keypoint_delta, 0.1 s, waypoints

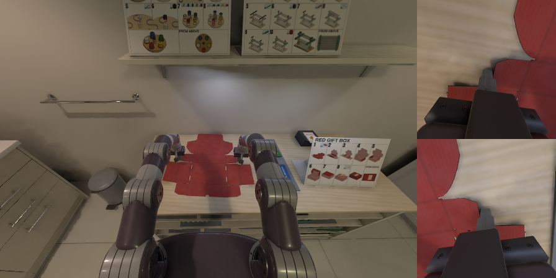R 212 780 603, 0 99 17, 100 0 -3, 0. L -203 780 620, 1 99 17, 100 -1 -4, 0. Base. Camera 798, 0 69 72, 100 0 0

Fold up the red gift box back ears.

R506473499444489502452499502 L494473500551490500553498500 B500500500
